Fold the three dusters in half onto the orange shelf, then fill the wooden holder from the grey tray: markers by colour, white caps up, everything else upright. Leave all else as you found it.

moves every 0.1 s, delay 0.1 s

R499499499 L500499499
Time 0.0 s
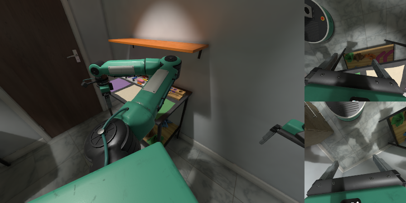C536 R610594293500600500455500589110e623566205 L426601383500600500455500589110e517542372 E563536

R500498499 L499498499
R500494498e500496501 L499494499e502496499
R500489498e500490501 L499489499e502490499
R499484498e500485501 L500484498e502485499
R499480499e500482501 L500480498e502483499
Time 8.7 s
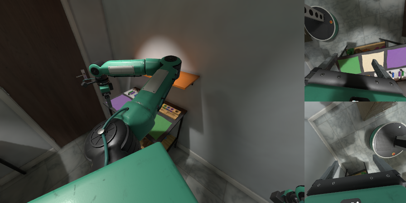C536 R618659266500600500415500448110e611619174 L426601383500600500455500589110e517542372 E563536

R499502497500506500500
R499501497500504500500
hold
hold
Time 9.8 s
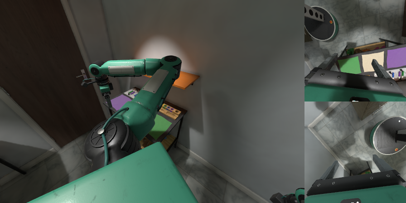C536 R618659265500600500411500455110e611620173 L426601383500600500455500589110e517542372 E563536

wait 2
L500498498
L500498497499499501500
L500498496498499502500
L501498496497499503500e508511498
L501498495497499503500e510514498
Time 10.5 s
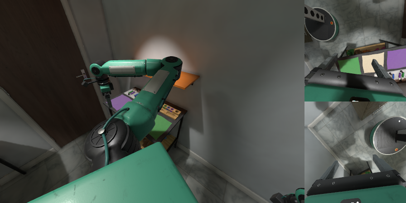C536 R618659265500600500411500455110e611620173 L426601382497600497454501589110e519544372 E563536

L501497494496498504500e511515497
L501497494495498505500e512515496
L502497493495498505500e512518496
L502497492495497506500e514521495
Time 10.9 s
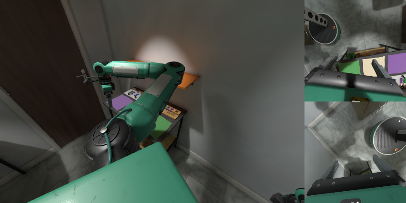C536 R618660265500600500411500455110e611620173 L427600381491599491452504587110e522551371 E563536

L502497492494496507500e512524495
L502496492493496508500e513527494
L503496491493496508500e514529493
L503497489492496509500e515529491
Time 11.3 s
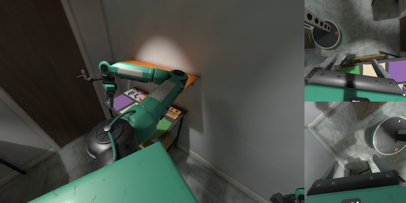C536 R618660265500600500411500455110e611620173 L428599378481596481446506584110e527561369 E563536

L504497488492496510500e513532490
L504498488492495511500e512537489
L504497488491494512500e511539488
L504497487491494514500e510542485
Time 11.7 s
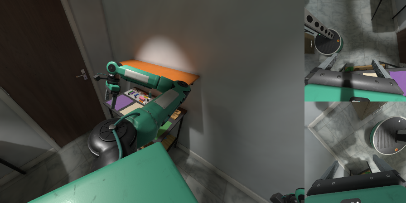C536 R618659265500600500411500455110e611620173 L430598373468589467439507579110e531575365 E563536

L504498486491494515500e509543483
L504498485491493515500e507545482
L504499484491493516500e503546481
L504499484491493518500e501548478
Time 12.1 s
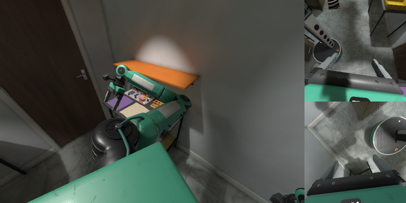C536 R618659265500600500411500455110e611620173 L432598368453575453431502572110e534594358 E563536

L505498483491492519500e498549476
L504496482491492520500e495550474
L503493481490493522500e490550473
L501488480488493525500e486550472
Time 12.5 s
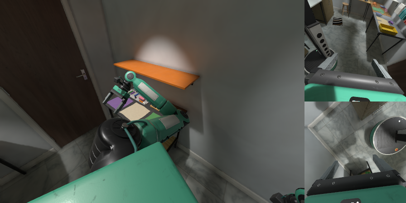C536 R618660265500600500411500455110e611620173 L434597361440551439425490565110e531614348 E563536

L502479480486493528500e481548473
L504468482484494530500e475546474
L509457485482494533500e468544476
L517447489480492536500e462541478
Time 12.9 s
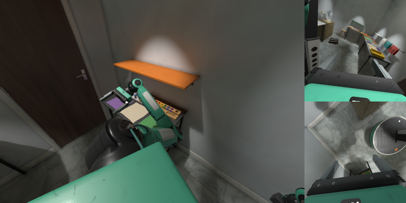C536 R618659265500600500411500455110e611620173 L436584354433508426428471563110e521633337 E563536

L530441494477490538500e457538481
L544441501476488539500e454534482
L558447506476487540500e451531483
L571458511478485541500e449527483
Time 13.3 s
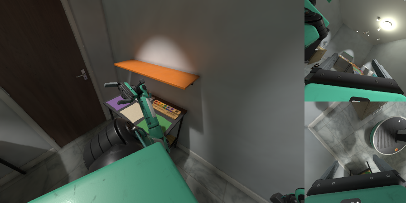C536 R618659265500600500411500455110e611620173 L453561355456451424439455565110e503648330 E563536

L581474515480483542500
L587492517482482543500
L591510518485482543500
L594528516489484543500
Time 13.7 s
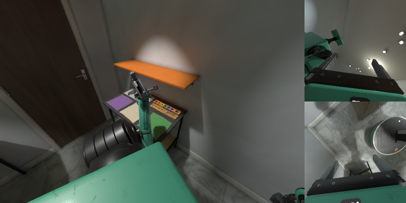C536 R618659265500600500411500455110e611620173 L489557362513423438456439566110e482656322 E563536

L597544511493488544500e456506488
L602555502496495545500e468502493
L605557486499505544500e486499502
L601549469501514539500e505496511
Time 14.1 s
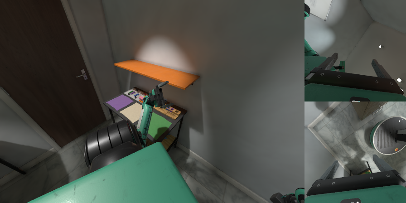C536 R618660265500600500411500455110e611620174 L530578363559442444494427568110e469658319 E563536

L593536455502519534500e520494517
L582525447504521531500e528491520
L572521442506520530500e532489521
L563521440508519529500e532488521
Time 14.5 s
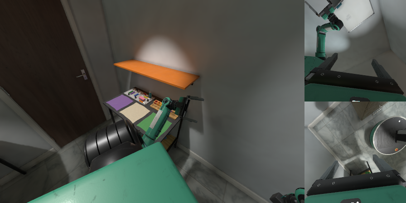C536 R618660265500600500411500455110e611620173 L565592343560473424546434560110e479655326 E563536

L555523440510517529500e532487520
L548526442512514529500e531485520
L541528444514511528500e530484519
L534530448516509527500e528483518
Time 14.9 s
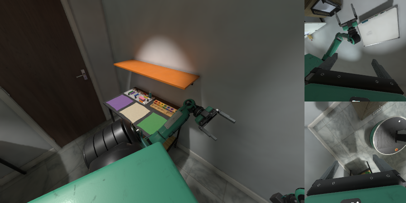C536 R618660265500600500411500455110e610620173 L586603319546507411580453537110e491650333 E563536

L527532453517507526500e528482517
L521533458518505525500
L517534464519503523500
L513534470520501521500e524481514
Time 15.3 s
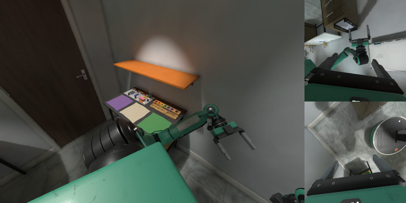C536 R618660265500600500411500455110e610620173 L596618301529543414595479522110e501643338 E563536

L509535476521500519500e522481514
L506534482521498517500e520482513
L504533487521497516500e519483511
L503531492520496514500e518483510
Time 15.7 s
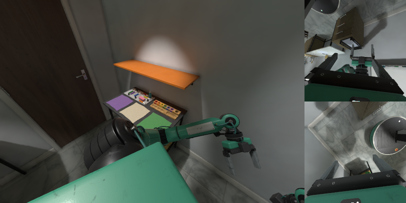C536 R618660265500600500411500455110e610620173 L599633293515571432598498520110e509636343 E563536

L502530496520496512500e516483509
L500528500519495510500e514484509
L499525503519495509500e513485508
L498523506518494507500e512486507
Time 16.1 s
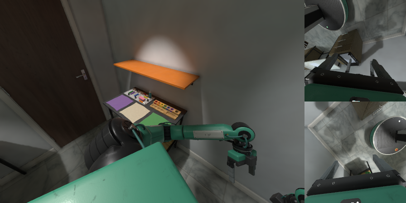C536 R618660265500600500411500455110e610620174 L600645293506589455596507528110e514630347 E563536

L499520508517495506500e511487506
L498518509516495505500e510488505
L498515509515495504500e509488505
L498514510513495502500e507490504
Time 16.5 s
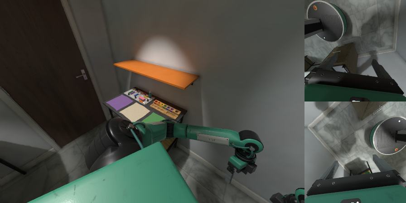C536 R618659265500600500411500455110e610620173 L599653297502597477593507537110e518625350 E563536

L499511510512496502500e507491504
L499510509511497502500e507491503
L499507509509497501500e506492502
L498506508508497501500e504494502
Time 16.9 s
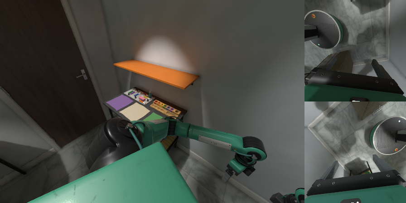C536 R618660265500600500411500455110e610620173 L599658301500600492591503542110e520621351 E563536

L498504506506498500500e504495502
L499503504505499500500
L499502503503499500500
hold
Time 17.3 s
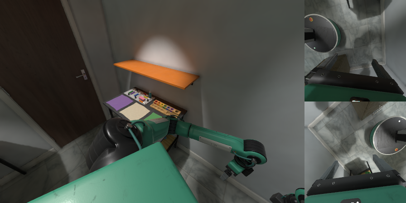C536 R618659265500600500411500455110e610620173 L599660303500600500590500544110e521620352 E563536

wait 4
L498498499
hold
hold
hold
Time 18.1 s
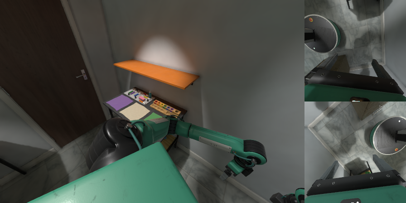C536 R618659265500600500411500455110e610620173 L599660303500600500590500544110e521620352 E563536

B500501501
B500506503
B500515507
B500525512
B499534516
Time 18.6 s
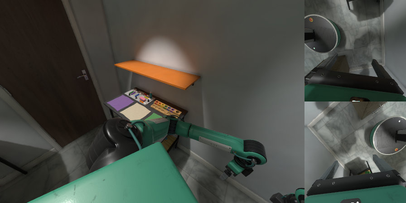C536 R617660266499600500411500455110e609620177 L598660304500600500590500544110e518620355 E563536

B499542520
B499550524
B499556527
B498562530
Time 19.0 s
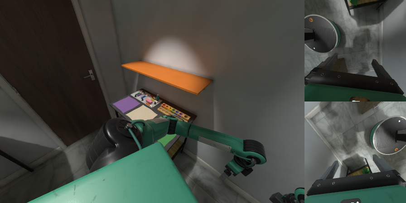C536 R617660265500600500411500455110e609620178 L598660303500600500590500545110e518620356 E563536

B497566532
B497570534
B497572535
B498574535
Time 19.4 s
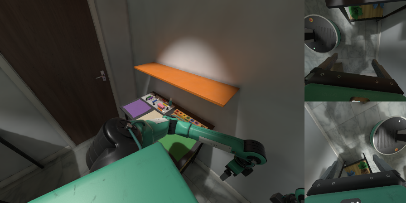C536 R617659265500600500411500455110e609620179 L598660303500600500590500545110e517620356 E563536

B498574535
B498572535
B497569534
R499499498 B497565532
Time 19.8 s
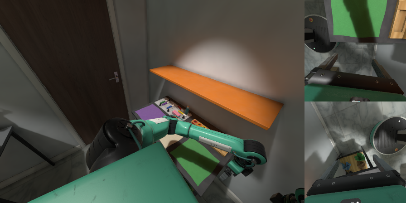C536 R618660265500600500411500455110e609620177 L598660303500600499590500545110e517620355 E563536

B498560529
B499555526
B499548523
B499540520
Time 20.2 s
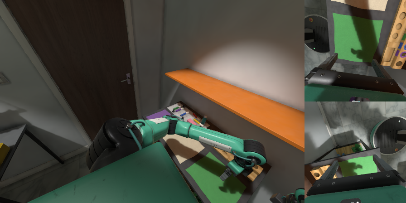C536 R618659265500600500411500455110e610620176 L599660303500600499590500545110e519620354 E563536

B499531516
B500522511
B500513506
hold
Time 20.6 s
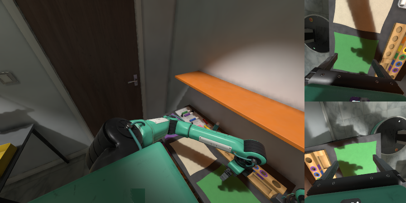C536 R618659264500600500411500455110e611620173 L599660302500600499590500544110e521620351 E563536

hold
hold
hold
hold
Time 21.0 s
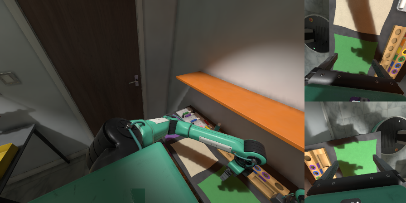C536 R618660265500600500411500455110e610620174 L599660303500600500590500544110e521620352 E563536

hold
E488501
E463504
E430508
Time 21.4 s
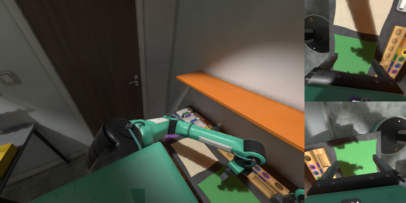C536 R617660267500600500411500453110e611620176 L597660305500600500589500546110e518620352 E562536

E396511
E370514
E355515
E353516
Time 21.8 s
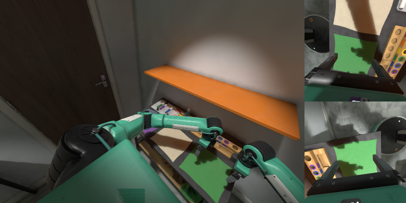C539 R590658314500600500439500421110e623619228 L556659340500600500562500579110e465619351 E538539

E364515
E387512
E421508
hold
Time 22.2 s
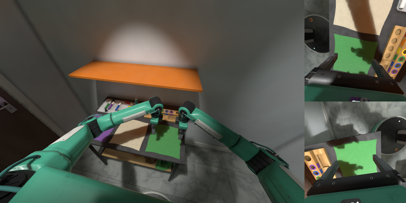C542 R531657351500600500489500401110e604617295 L488657355500600500511500599110e405618316 E506542

hold
hold
hold
hold
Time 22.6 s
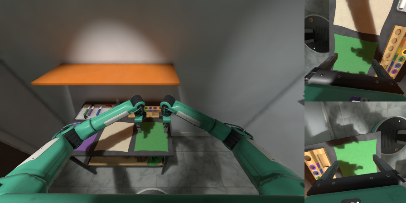C543 R518657354500600500500500400110e596617306 L475657354500600500500500600110e397617306 E500543

hold
hold
R499508499500500500491 L499508499500500500491
R498518499500500500473 L498518499500500500473
R497531499 L496530499
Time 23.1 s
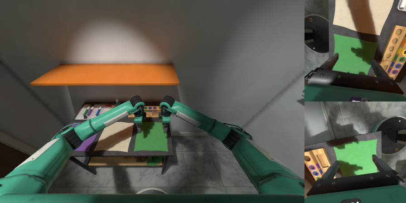C543 R517661354500600500500500400085e596619306 L475661354500600499500501600083e396619305 E500543

R496538500500500500480 L495538500501500500481
R495542500 L494543500
R494542500501499500486 L495544500501499500486
R495539500 L496540501
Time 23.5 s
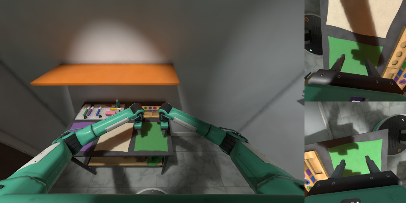C543 R515678354500600499500499400050e593624303 L473678354500600500500500600050e396624301 E500543

R496536500 L496536502
R498529500 L497529501
R498523499 L498523499
R500517498 L500517498
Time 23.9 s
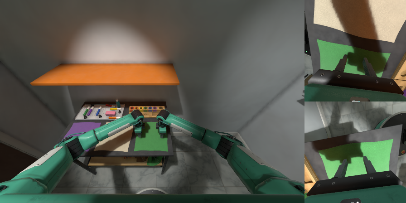C543 R514691355500600500501500400050e590628300 L471691355500600500499500600050e398627298 E500543

R500512498 L501512498
R500506499
hold
L500501500
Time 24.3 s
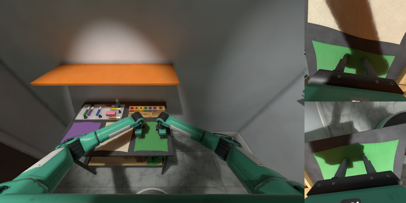C543 R514694355500600500501500400050e589629300 L471694355500600500499500600050e399628298 E500543

hold
L500501499500500500500
R500501499
hold
hold
R500502499
hold
L500502500
hold
hold
hold
L500501499
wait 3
R500502499500500500494 L500502500500500500495
hold
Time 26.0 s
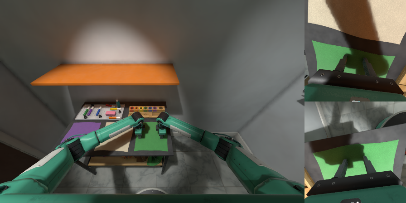C543 R514694355500600500501500400047e589629300 L471694355500600500499500600049e399628298 E500543

hold
L500501499
R500502499500500500495 L500501499500500500494
L500502499
